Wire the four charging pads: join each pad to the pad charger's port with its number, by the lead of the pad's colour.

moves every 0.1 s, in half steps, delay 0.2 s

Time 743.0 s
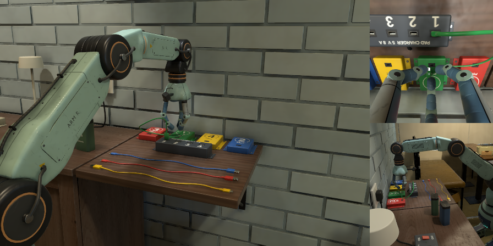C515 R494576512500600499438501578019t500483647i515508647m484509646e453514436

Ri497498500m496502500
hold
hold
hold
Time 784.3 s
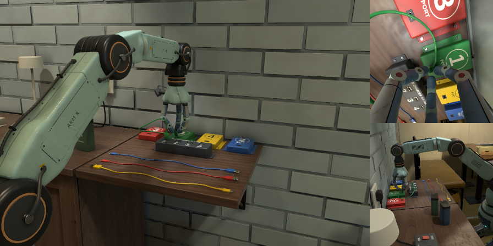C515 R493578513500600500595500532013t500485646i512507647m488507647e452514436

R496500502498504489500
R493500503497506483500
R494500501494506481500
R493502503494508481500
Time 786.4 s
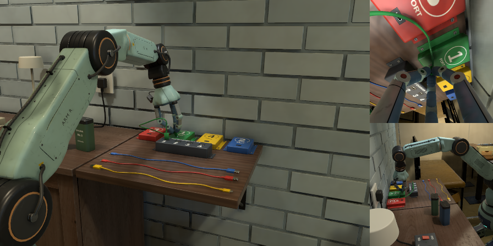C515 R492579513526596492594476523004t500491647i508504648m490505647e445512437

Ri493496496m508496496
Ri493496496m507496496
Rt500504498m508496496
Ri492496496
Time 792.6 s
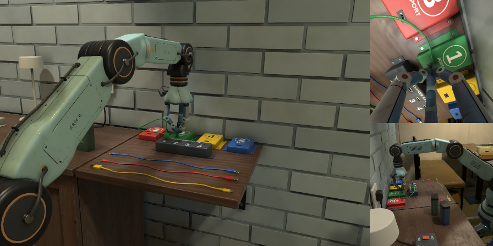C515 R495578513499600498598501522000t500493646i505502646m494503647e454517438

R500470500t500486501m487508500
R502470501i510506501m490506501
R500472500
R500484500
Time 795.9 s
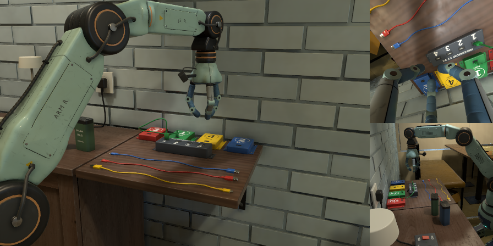C515 R516557478502600498472502596029t500477646i520511647m480511646e454499417

R515508462485468487500
R517512460485468487500
R517516460483468485500
R515520459483468485500
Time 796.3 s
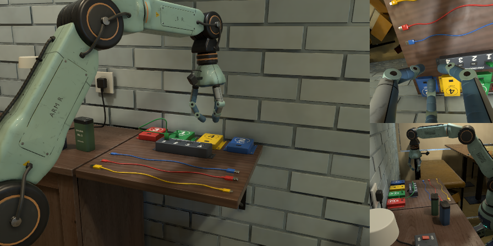C515 R520558470512599490449514585030t500477646i520511647m480511646e450496414

R515522462485466487500
R517524463485466487500
R516528467484468488500
R516532472485468487500
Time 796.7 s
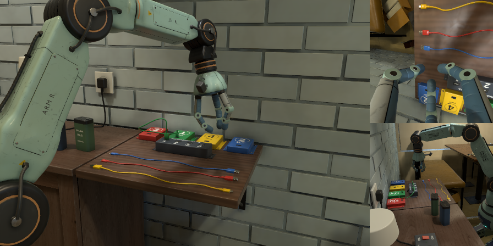C515 R524563460525595484431529566030t500477646i520511647m480511646e446493410

R517536473485468487500
R518536478485470487500
R518540486490478490500
R516540492495488496500
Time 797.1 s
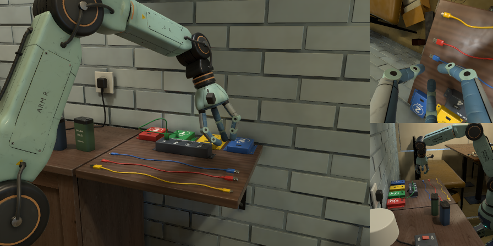C515 R528570454538590481421543544030t500477646i520511647m480511646e443491408

R514536495498496499500
R511530495
R505518496
hold
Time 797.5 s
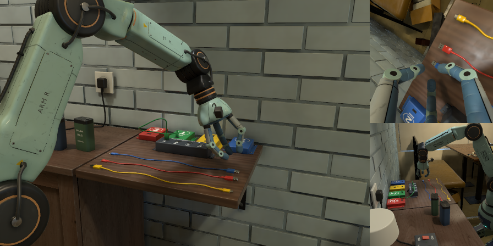C515 R532578452543588481419547535030t500477646i520511647m480511646e445492410

hold
hold
R500510500
R500520500
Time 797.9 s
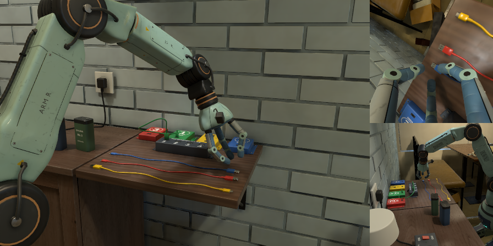C515 R532580452543588481419547536030t500477646i520511647m480511646e445492410

R500522503
R500522503
R500524500
R500524500
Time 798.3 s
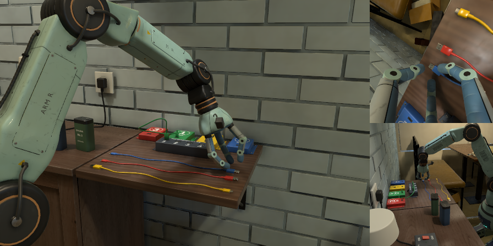C515 R532584452543588481419547536030t500477646i520511647m480511646e447493411

R499516502
hold
hold
Rt500506500i495499500m504499501
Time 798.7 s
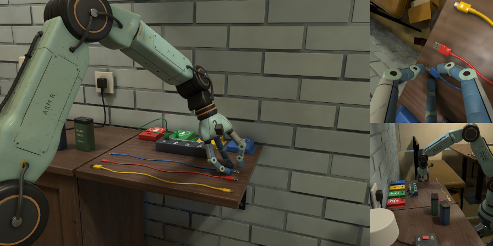C515 R532587452543588481419547536028t500477646i519509646m481510646e447494412

Rt500501500i498501500m501500500
Rt500505498i493498498m506498498
R501502498t500508497i489495496m510495496
Rt500509497i489495496m511495496
Rt500506498i492496496
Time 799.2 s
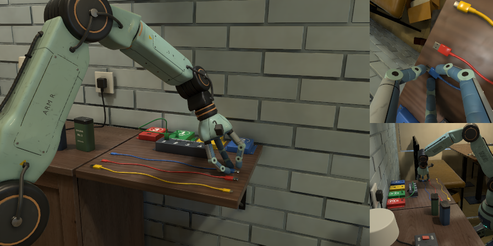C515 R532588452543588481419547536017t500483645i514507645m486508645e447494412

Rt500502500i494498498m506498498
Rm506499498
Rt500501500i493499497m507499497
Rt500502499m508498497
hold
Ri493499497
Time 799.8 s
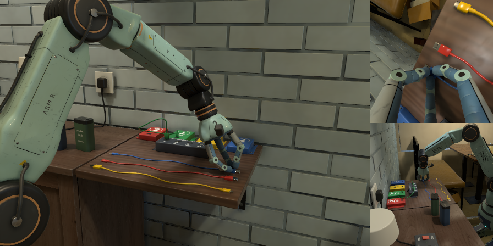C515 R532588452543588481419547536009t500489644i512504644m488504644e447494412

hold
hold
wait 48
R503498500
R504496498
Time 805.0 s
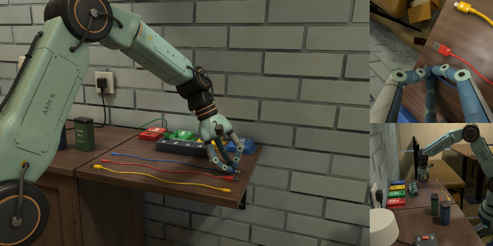C515 R532588452543588481419547536007t500490643i512504644m488504644e447494412

R507492497
R507490497
R511492495
R514494495
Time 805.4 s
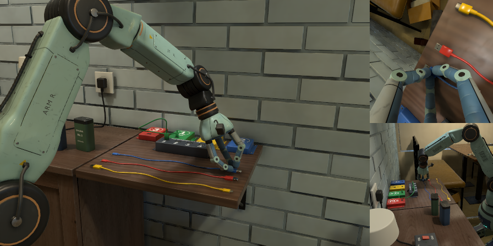C515 R533586452543588481419547536007t500490643i512504644m488504645e447494412

R510498497
R503498500500498500500
hold
R500500500
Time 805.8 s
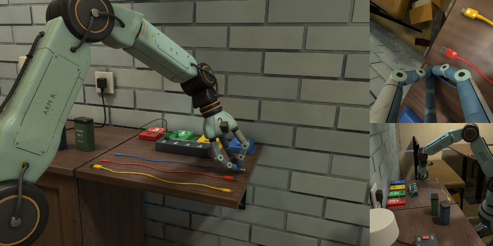C515 R535585451543588481419547536007t500490643i512504644m488504645e448494411

hold
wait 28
R510500497502500501500
R519500491502500504500
R529500487503498507500
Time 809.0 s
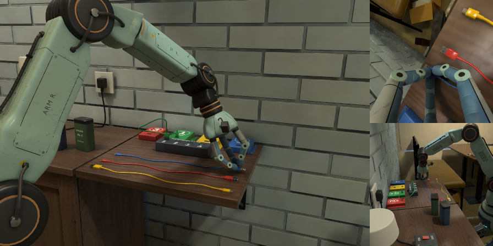C515 R535585451543588481419547535007t500490643i512504644m488504645e448494411

R536500484504496508500
R540500482504496508500
R540500482503498510500
R541502485505498514500
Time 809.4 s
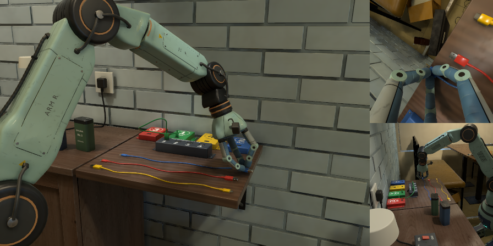C515 R542585448538591484416542535007t500490643i512504644m488504645e453496411

R541506485509498519500
R539512484508500523500
R536514484510500524500
R532518486511500525500
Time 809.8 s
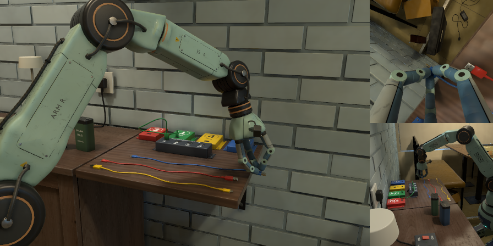C515 R551586445527596489411529535007t500490643i512504644m488504645e463500411

R527520487511500525500
R524524490510500524500
R519522491509500521500
R515520493508500516500
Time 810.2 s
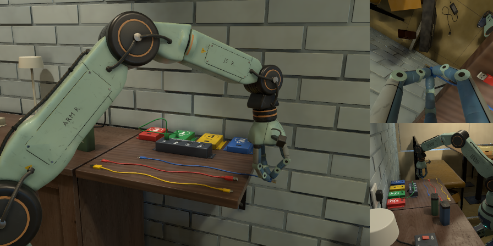C515 R557591442508600497408509537007t500490643i512504644m488504645e475509411

R510514497505500511500
hold
hold
hold
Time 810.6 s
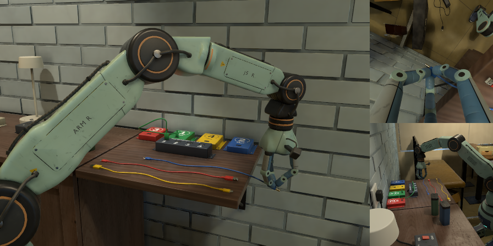C515 R559594441497600501407497537007t500490643i512504644m488504645e482514410

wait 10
Rt500497501i495500498m504501498
Rt500491502i502505500m497505500
Rt500485504i509509502m491509502
Rt500486503i511509502m489508502
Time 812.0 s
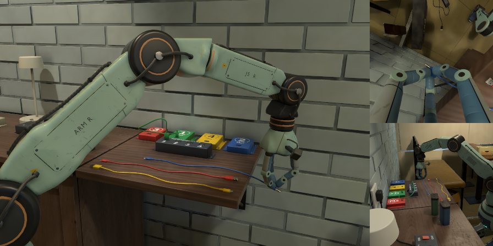C515 R559594441497600501407497537008t500489643i512504644m488504645e481513410

Rm491506502
hold
hold
hold
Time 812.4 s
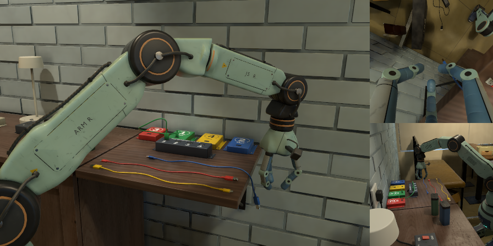C515 R559594441497600501407497537035t500474647i522513646m478513646e481513410

hold
hold
hold
hold
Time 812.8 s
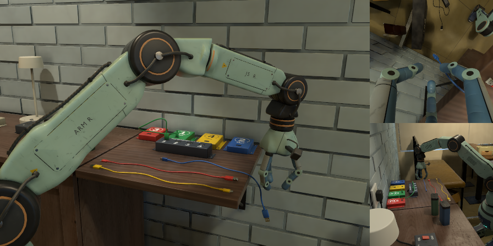C515 R559594441497600501407497537037t500473647i523513646m477513647e481513410

hold
hold
hold
hold
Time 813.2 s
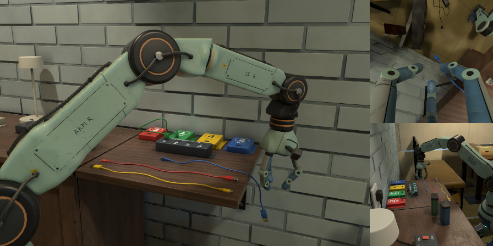C515 R559594441497600501407497537037t500473647i523513646m477513647e481513410

hold
R498510499
R497522498
R492536497498500499500
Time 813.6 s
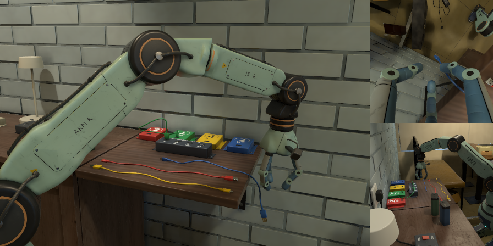C515 R559595441497600501407497537037t500473647i523513646m477513647e481513410

R488544496
R488542499497500498500
R490536500
R490528500
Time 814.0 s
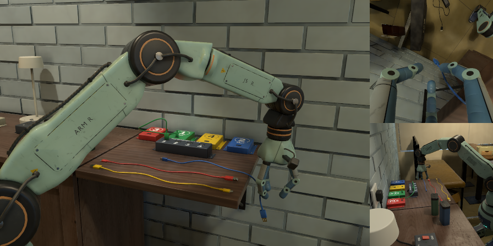C515 R557603440498600500407498537037t500473647i523514646m477513647e481514411

R493520500498500499500
R496510499
hold
R500500500
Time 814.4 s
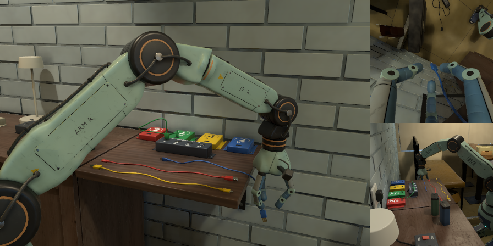C515 R556608440499600499407499537037t500473647i523514646m477513647e481514412

hold
R500502500
R500510500
R499518502
R498522503
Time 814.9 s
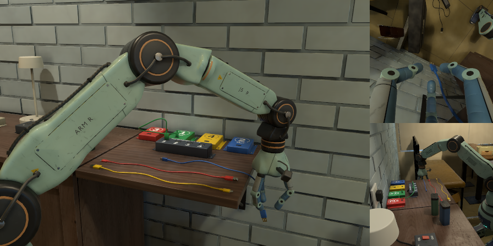C515 R555609440499600499407499537037t500473647i523514646m477513647e481514412

R498522503501498498500
R499522502
R499520502
R499512502
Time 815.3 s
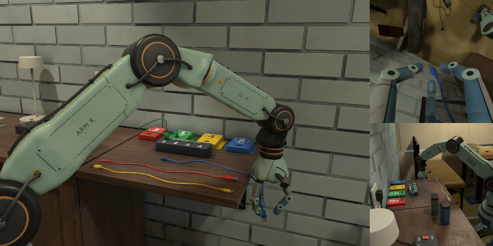C515 R555614441499600499407500536037t500473647i523514646m477513647e482515413

hold
hold
hold
hold
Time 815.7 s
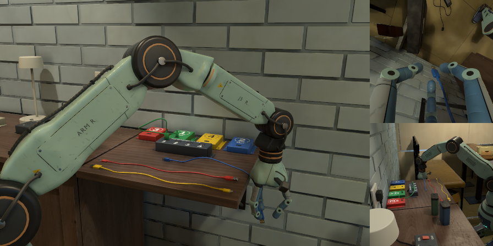C515 R555616441499600499407500536037t500473647i523514646m477513647e482516413

hold
hold
hold
hold
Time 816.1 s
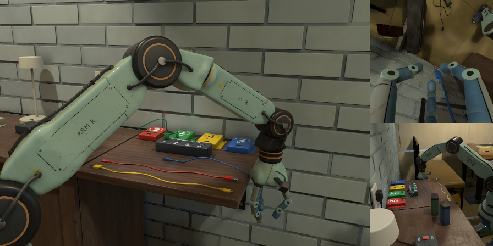C515 R555616441499600499407500536037t500473647i523514646m477513647e482516413

hold
hold
R498500503500500503500
R495502504503500507500
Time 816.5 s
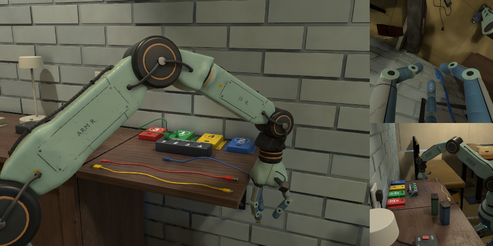C515 R555616441499600499407500536037t500473647i523514646m477513647e482516413

R492506504505500511500
R489506505505500514500
R489506505505500514500
R492506504505500511500
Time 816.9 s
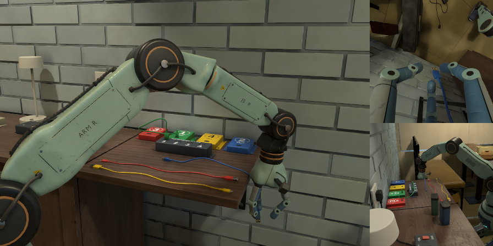C515 R553616442492600502407492536037t500473647i523514646m477513647e484518413

R493506503503500510500
R496504502503500507500
R499504502
hold
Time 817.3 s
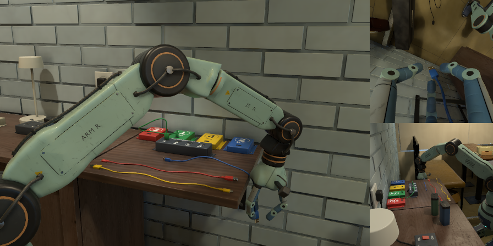C515 R551617443484599505408484536037t500473647i523514646m477513647e486520413

hold
hold
hold
hold
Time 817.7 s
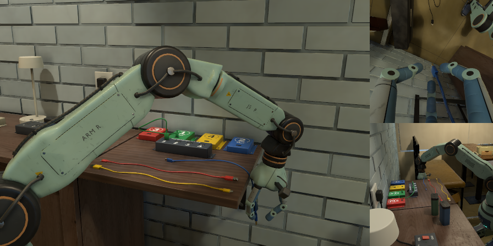C515 R551618443484599505408483536037t500473647i523514646m477513647e486521413

hold
hold
hold
hold
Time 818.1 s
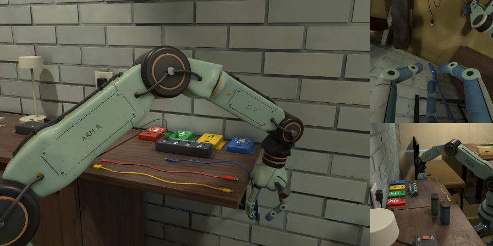C515 R551618443484599505408483536037t500473647i523514646m477513647e486521413

hold
hold
hold
hold
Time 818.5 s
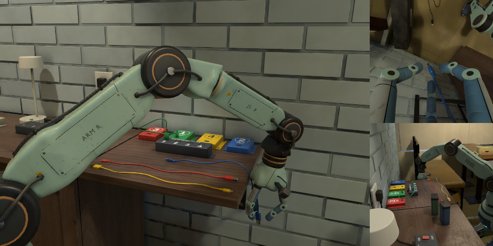C515 R551618443484599505408483536037t500473647i523514646m477513647e486521413

hold
hold
Rt500503501i498498500m503498500
hold
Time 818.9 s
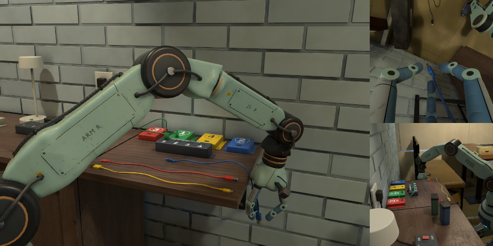C515 R551618443484599505408483536037t500473647i523514646m477513647e486521413

Rt500503501
Rt500503501i497499501m503498500
Rt500504500i497499500
Rt500505500i497499501
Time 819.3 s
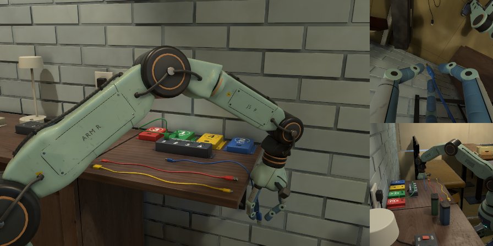C515 R551618443484599505408483536031t500477648i521512647m480512647e486521413

Rt500506499i498498501
Rt500506499i498498501
Rt500505499i497498500
Ri496498499
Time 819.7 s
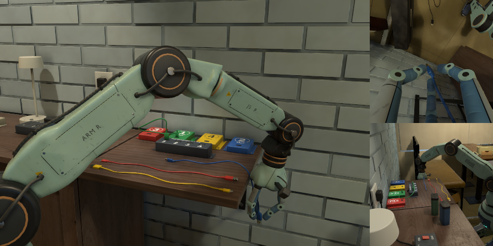C515 R551618443484599505408483536023t500483647i518510648m482511647e486521413

Ri496498499
Ri496498499
Rt500502500i497498500
Ri497498500
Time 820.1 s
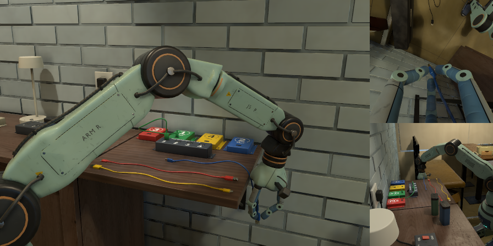C515 R551618443484599505408483536018t500486647i514508647m482511647e486521413

hold
Ri498499500
hold
hold
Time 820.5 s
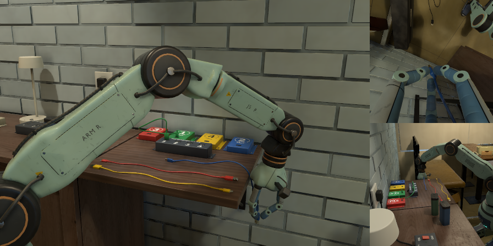C515 R551618443484599505408483536015t500488647i511506647m482511647e486521413

hold
hold
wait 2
R499500502497496500500t500497500i502501500m506497500
R499500502497492500500
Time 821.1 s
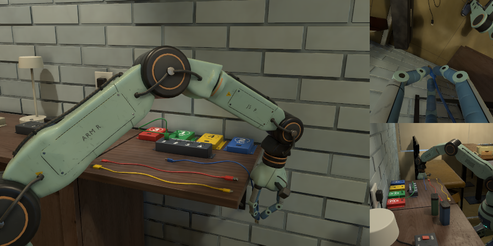C515 R551618443484599505408483536014t500488647i510506647m482511647e486521413

R502500501497486500500m505497500
R502500501494482501500
R499502502493480503500
R499502502495480504500
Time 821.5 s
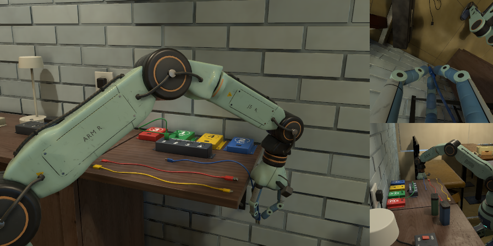C515 R551618443483598501405483527013t500485647i512507647m487508647e487522414

R500500503494482501500
R500500503496484499500
R499500502496488502500
R500500500497492500500
